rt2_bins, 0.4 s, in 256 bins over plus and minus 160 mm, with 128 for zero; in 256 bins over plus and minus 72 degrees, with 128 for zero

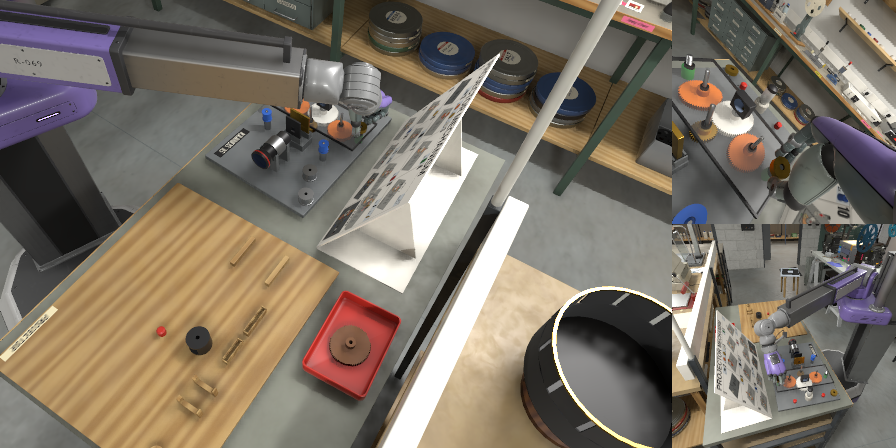R 461 661 65, 1 0 -100, -56 83 -1, 27, tips 15 26 122, 24 67 123, 6 69 123, -8 32 78, -18 32 70. Base. Camera 1034 111 842, -42 37 -83, 59 80 6

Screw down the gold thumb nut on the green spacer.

0 128 128 128 128 128 69 230 128 130 127 128 126 127 128 127 127 127 128 128 128 128 129 128 128 128
